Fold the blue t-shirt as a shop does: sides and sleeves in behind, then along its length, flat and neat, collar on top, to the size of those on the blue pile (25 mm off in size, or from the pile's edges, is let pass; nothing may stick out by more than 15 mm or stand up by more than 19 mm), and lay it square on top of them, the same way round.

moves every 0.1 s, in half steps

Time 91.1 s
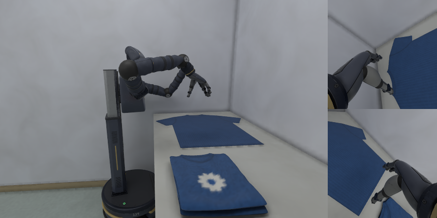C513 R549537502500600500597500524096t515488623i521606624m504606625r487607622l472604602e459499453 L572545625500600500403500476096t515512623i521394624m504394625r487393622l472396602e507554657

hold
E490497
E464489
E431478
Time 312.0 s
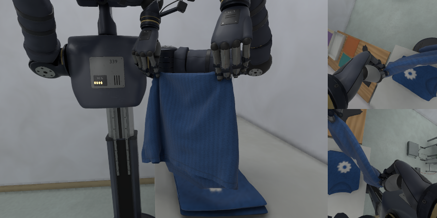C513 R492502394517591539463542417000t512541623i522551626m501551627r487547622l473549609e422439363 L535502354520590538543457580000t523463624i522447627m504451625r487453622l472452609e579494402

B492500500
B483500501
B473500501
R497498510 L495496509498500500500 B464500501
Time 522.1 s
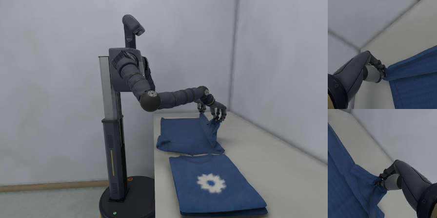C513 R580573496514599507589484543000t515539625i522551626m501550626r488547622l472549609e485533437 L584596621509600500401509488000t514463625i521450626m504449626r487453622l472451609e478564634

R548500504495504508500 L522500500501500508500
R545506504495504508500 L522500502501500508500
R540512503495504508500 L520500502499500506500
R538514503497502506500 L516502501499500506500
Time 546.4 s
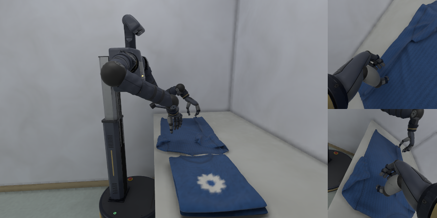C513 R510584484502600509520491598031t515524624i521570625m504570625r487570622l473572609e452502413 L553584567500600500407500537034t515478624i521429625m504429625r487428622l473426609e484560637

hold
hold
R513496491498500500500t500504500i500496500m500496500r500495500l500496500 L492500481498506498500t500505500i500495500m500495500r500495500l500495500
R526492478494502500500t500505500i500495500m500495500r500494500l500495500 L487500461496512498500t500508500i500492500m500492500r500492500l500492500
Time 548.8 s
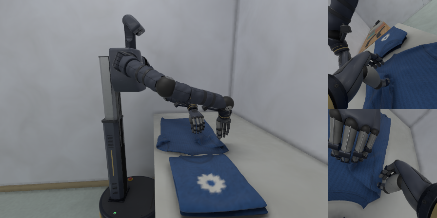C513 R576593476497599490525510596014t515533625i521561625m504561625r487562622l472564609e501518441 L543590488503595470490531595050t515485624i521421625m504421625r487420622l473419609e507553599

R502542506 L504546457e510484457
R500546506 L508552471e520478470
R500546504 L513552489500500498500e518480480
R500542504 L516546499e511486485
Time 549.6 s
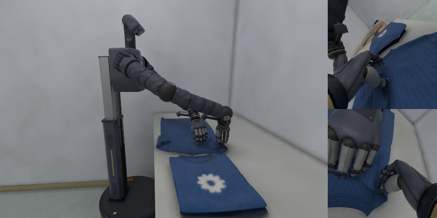C513 R576605477498599490525510596013t515533625i521561625m504561625r487562622l472564609e503524448 L546603483503595469491531595049t515485624i521421625m504421625r487420622l473419609e511548590

R500502500
Rm500501501 Lt499502501
L494502500
L488502501e505498510
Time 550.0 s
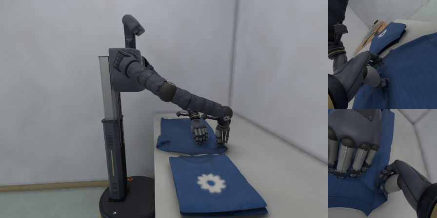C513 R576605477498599490525510596013t515533625i521561625m504561625r487562622l472564609e503524448 L545603483503595469491531595049t514485625i521421625m504421625r487420622l473419609e511548590

L482504503t500503500e507496515
Ri501501501 L478504504e507498517
L474502504e501502516
L472502506t502503500
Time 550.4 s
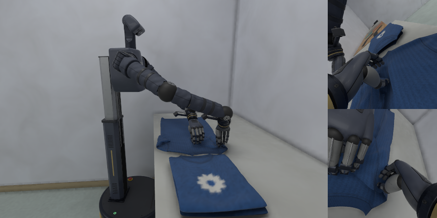C513 R576604477497599490525510596013t515533625i522561626m504561625r487562622l472564609e503524448 L541603484503595469491531595050t513485624i521421625m504421625r487420622l473419609e512547593

Ri500502500 L470504504t503503500
Rm500501500 L472504504
L472502504t504503500
L474502504
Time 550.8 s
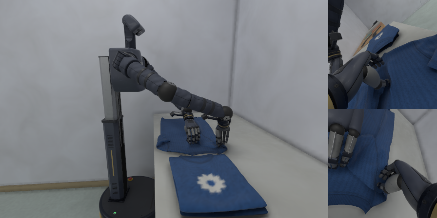C513 R576605477497599490525510596014t515533625i521561625m504561625r487562622l472564609e503524448 L535603485503595469491531595051t514487624i521421625m504421625r487420622l473419609e510549596

L478502502
Rm499501501 L482502503
L488502503t503501501
hold
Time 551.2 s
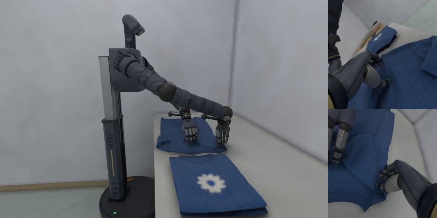C513 R576605477497599490525510596014t515533625i521561625m503561625r487562622l472564609e503524448 L532603485503595469491531595051t514486624i521421625m504421625r487420622l473419609e509551598

Ri499501500
Rm500501500
hold
L498500500
Rm501501501 L498486500
L496468500t503501500
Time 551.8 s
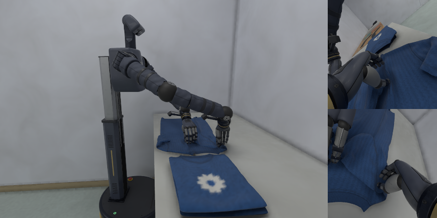C513 R576605477497599490525510596014t515533625i520562625m504561625r487562622l472564609e503524448 L532602485503595469491531595051t516487625i521421625m504421625r487420622l473419609e509551598

Ri501500501 L496456502500498500500
Rm500501500 L495454506502496502500t499499499
L491456517506494501500t498499499
L488460527508492501500t498499500
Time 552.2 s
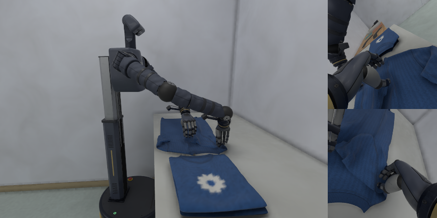C513 R576605477497599490525510596014t515533625i521561626m504561625r487562622l472564609e503524448 L530593487503596472488529595051t516486624i521421625m504421625r487420622l473419609e510551601

L485464541510490501500
Ri500501500 L482468554510490501500
Rm500501500 L479474564510490501500
Ri500501499 L480482568508492503500
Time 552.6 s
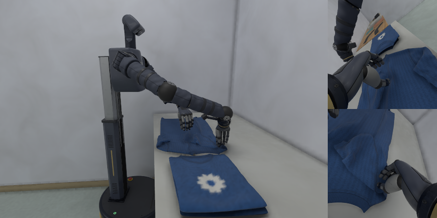C513 R576605477497599490525510596014t515533625i521561626m504562625r487562622l472564609e503524448 L527586497504597478482523596050t516486625i521421625m504421625r487420622l473419609e508552610

L481488564508494501500
L484494553506494501500e496496547
L491498533e498496528
L497500512
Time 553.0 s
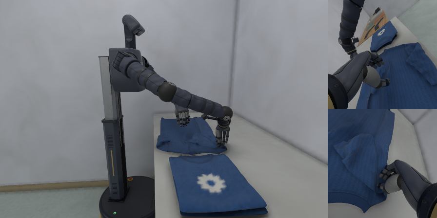C513 R576605477497599490525511596014t515533625i521562625m504562625r487562622l472564609e503525448 L524584510504598483476518596050t516486625i521421625m504421625r487420622l473419609e507552620

Ri500500501m499501501
hold
L500500496502500500500t499497500i500503500m500503500r500504500l500504500
L499502486t500496499i500502500m500501500r500505500
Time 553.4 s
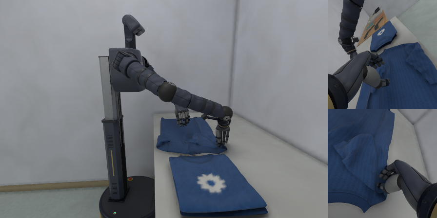C513 R576605477497599490525510596014t515533625i521561626m503562625r487562622l472564609e503524448 L523584510504598483477517596049t515485625i521422625m504421625r487421622l473420609e507552620

L498506470504502502500t501484497i500508499m500504499
L495512458506502501500t500498500i500501500m500501500l500501500
Ri499500500m501501501 L494516452508502501500t501487498i500507499m500505499l500501500
L494522450508502501500t499505501i500499501m500501501
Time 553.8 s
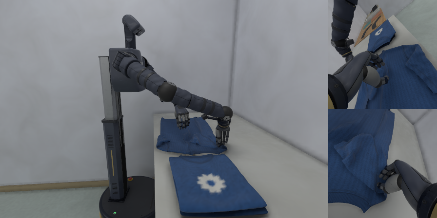C513 R576605477497599490525510596014t515533625i521561626m504562625r487562622l472564609e503524448 L522587502503599487478513597035t516476623i521427625m504425625r487425622l473423609e508552611

L494524448508502501500
L494530452508502501500
Ri501500500 L496534456508502501500
L499536462508502501500
